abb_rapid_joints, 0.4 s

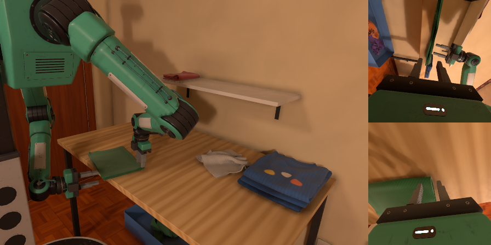R joints 37 37 -86 104 41 -69 85, 391 -125 41, 2 9 -100, -22 -97 -9, 38. L joints 7 5 -115 66 -78 -97 -148, 196 -65 9, 97 -22 -5, 5 -2 100, 38. Torso joints 827. Base. Camera -225 -965 584, 69 65 -32, 69 -72 4
T_ROB_R: MoveAbsJ [36.6,37.2,-86.0,104.5,40.9,-69.1,85.4], vmax, fine, tool0;
T_ROB_R: g_MoveTo 37.8;
T_ROB_L: MoveAbsJ [6.6,4.8,-115.0,65.8,-77.7,-96.8,-148.3], vmax, fine, tool0;
T_ROB_L: g_MoveTo 38.0;
Set_torso [827.5];
Set_base [0.0,0.0,0.0];

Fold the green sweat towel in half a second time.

T_ROB_R: MoveAbsJ [36.0,36.5,-86.1,102.2,40.6,-67.6,84.5], vmax, fine, tool0;
T_ROB_L: MoveAbsJ [8.4,4.5,-115.2,65.8,-76.1,-96.0,-148.0], vmax, fine, tool0;
Set_base [0.2,0.0,0.0];
